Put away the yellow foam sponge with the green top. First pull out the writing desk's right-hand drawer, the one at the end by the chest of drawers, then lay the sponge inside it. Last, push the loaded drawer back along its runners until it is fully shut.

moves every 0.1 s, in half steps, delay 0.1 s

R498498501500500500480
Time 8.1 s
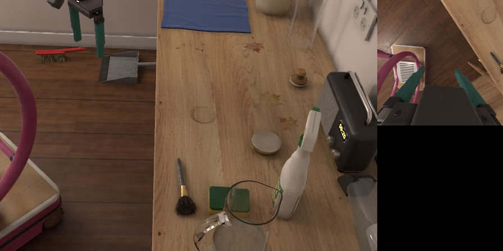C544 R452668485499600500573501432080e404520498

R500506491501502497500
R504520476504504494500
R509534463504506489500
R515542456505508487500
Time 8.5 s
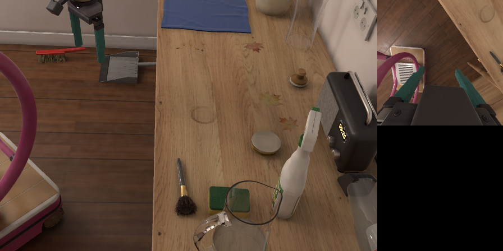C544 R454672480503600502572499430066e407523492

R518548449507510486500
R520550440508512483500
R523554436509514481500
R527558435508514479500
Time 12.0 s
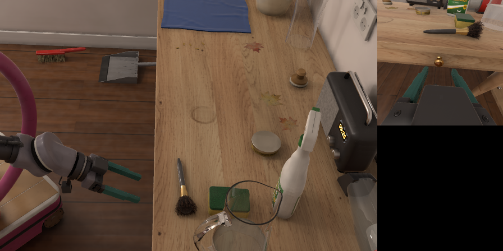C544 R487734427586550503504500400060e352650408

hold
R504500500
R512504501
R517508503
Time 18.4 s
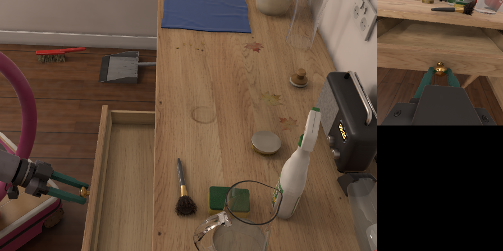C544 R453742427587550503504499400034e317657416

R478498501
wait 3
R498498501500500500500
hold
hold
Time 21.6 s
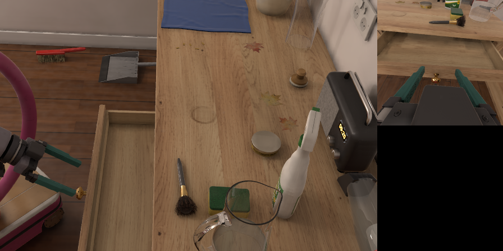C544 R450722424580560502503500400080e329619404

R541452488499502512500
R547454487499502512500
R556456487501500513500
R562458486500500513500
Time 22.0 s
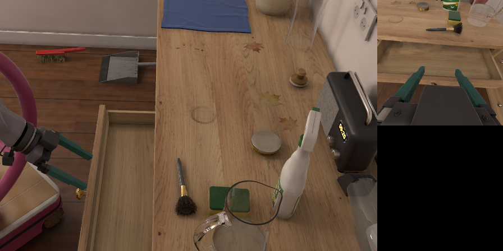C544 R460711421574567502502500400080e351595403

R569464488499502512500
R575466485499502512500
R578470483499502512500
R581476484499502512500
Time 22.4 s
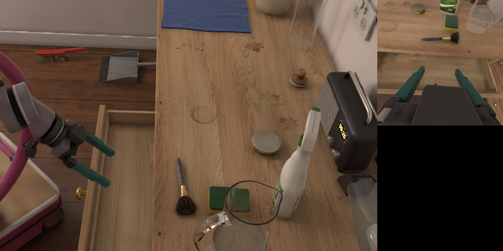C544 R476703418568574501501500400080e373580410

R586482486501500511500
R586488486501500511500
R588494485499502512500
R591496486499502512500
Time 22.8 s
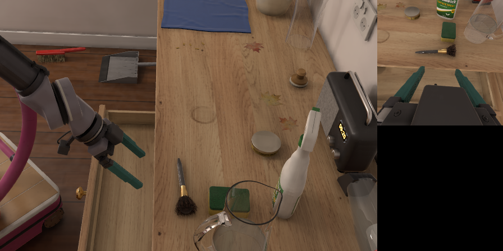C544 R494701415561579501501501400080e396575420

R591500486500502509500
R585508484500502509500
R582514486500502509500
R579514490499500507500e587538559
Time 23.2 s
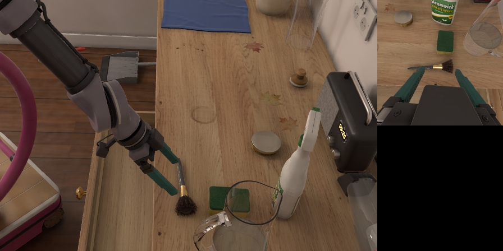C544 R511702412556583501500501400080e411577428

R571514491499500507500e576542555
R565514494499500507500e563548546
R554514493498502505500
R544510495497502504500
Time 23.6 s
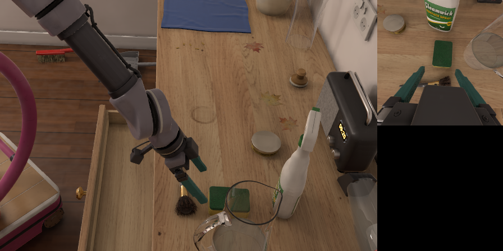C544 R529706410551586501500501400080e430589441

R525504497
R508498498500500500500
hold
hold
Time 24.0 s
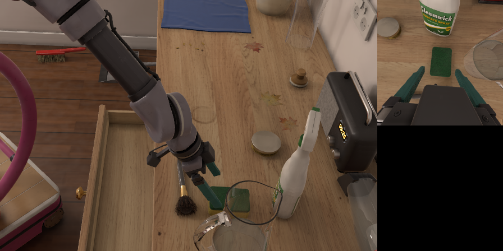C544 R534707409550587500499501400080e433592443

R502504499
R508508498
R513514499
R515516500
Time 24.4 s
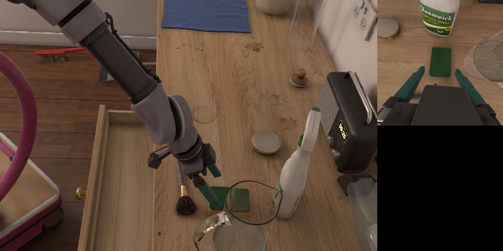C544 R535709409550587500499501400080e434595444

R517520499
R518520500
R517520499
R516518497
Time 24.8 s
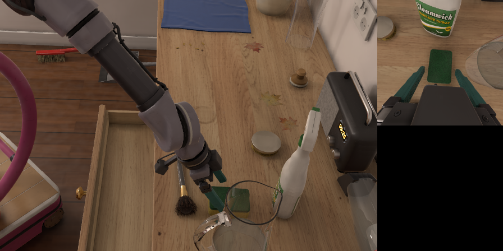C544 R539713408549587500499501400080e436601445

R513518499
R511516499
R509510500
R504508500
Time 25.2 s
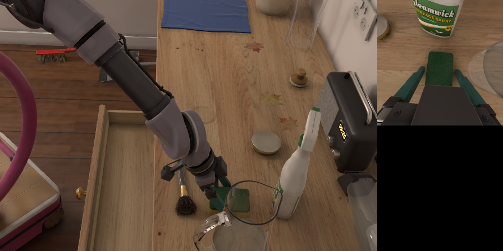C544 R542718408550587500499501400080e438610447

R502502499
hold
hold
hold
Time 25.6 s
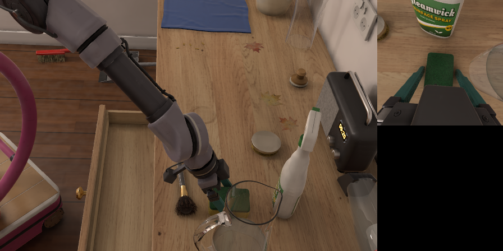C544 R543719408550587500499500400080e438612447

R498496501499500498497
hold
hold
hold
R496496500500500500497
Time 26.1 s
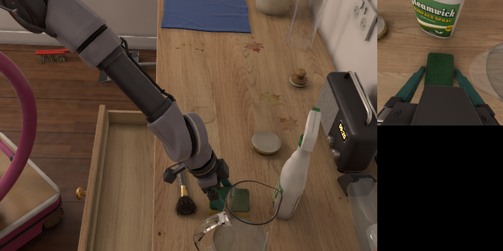C544 R543719408550586500499500400077e438611447

hold
R498496501500500500497
hold
R498498501500500500497
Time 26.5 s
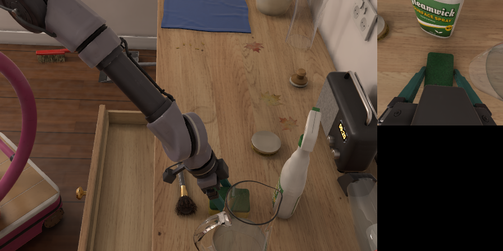C544 R543719408550587500499500400071e438611447

hold
R498496501500500500497
R498496501
R498496501500500500497
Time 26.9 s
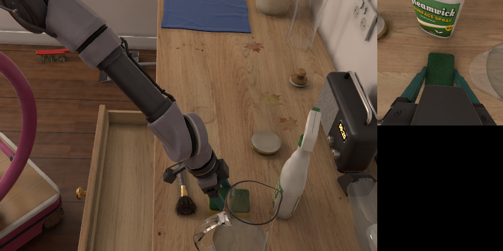C544 R543719408550587500499500400065e438611447

hold
R497496499500500500497
hold
R498498501500500500497
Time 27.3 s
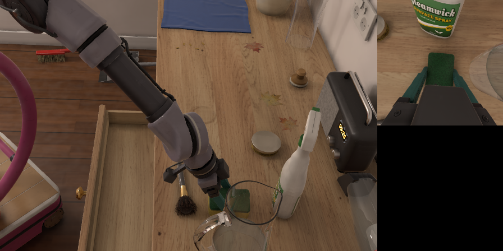C544 R543719408550587500499500400061e438611447

hold
R496496502500500500497
hold
R498496501500500500497
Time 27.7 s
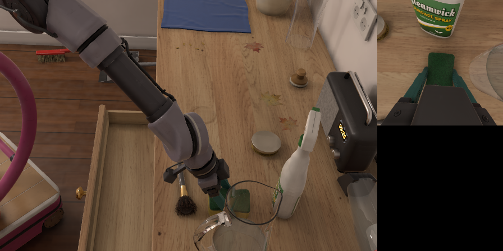C544 R543719408550587500499500400058e438611447

hold
R498498501499500498497
hold
R497496499500500500497
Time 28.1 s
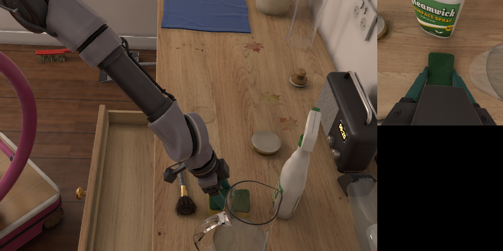C544 R543719408550587500499500400055e438611447

hold
R498498501500500500497
hold
R498498501500500500497
hold
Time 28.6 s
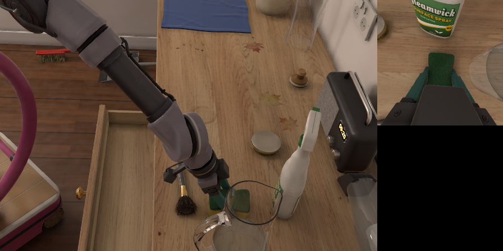C544 R543719408550587500499500400052e438611447

R498496501500500500497
R496490500
R496480500500500500497
R494468501
R492462502500498500497
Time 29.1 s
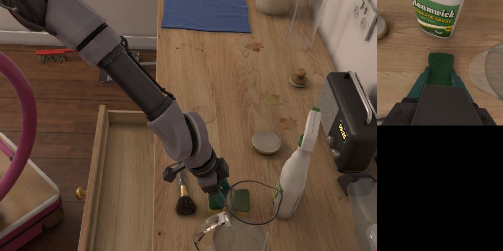C544 R543718408550587500499500400051e438610447

R487460501
R481458502500500500497
R475458503
R470458503500498500497
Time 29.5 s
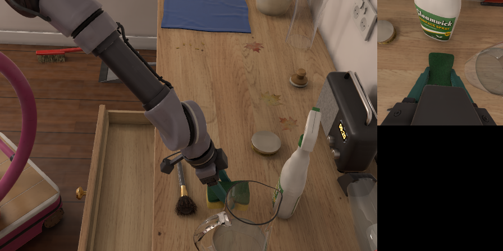C544 R540709408550587500500500400049e436597445

R462460504
R457460507502500499497
R451462509
R446466507500498500497
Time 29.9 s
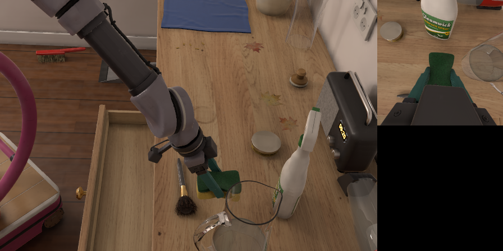C544 R532701409550586500500500400048e429584442

R440470508
R433474507500498500497
R430478511
R426486512501498502497
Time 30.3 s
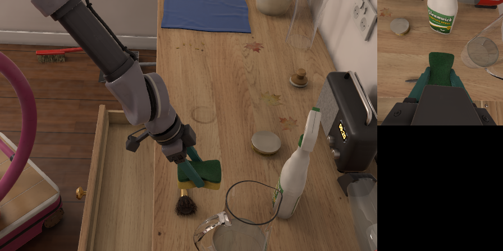C544 R519696411550586501501500400047e420573438

R426494512
R426500512500498500497
R428504511
R432508510500500500497
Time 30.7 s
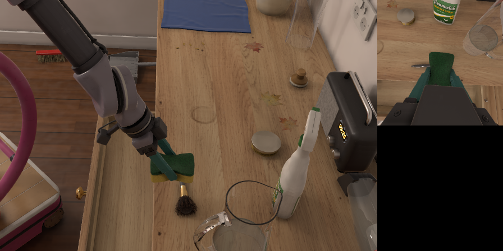C544 R504695414550587501502500400046e410566433

R435514508
R438522509503498501497
R442528509
R451528509500498500497
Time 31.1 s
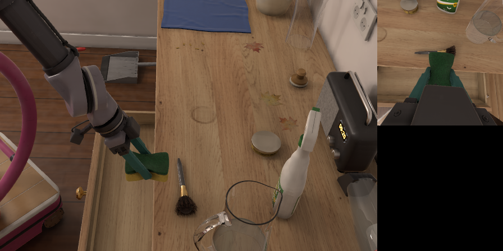C544 R492698415550587501503500400046e403565429

R460530508
R465532505500498500497
R471534505
R477532502500500500497
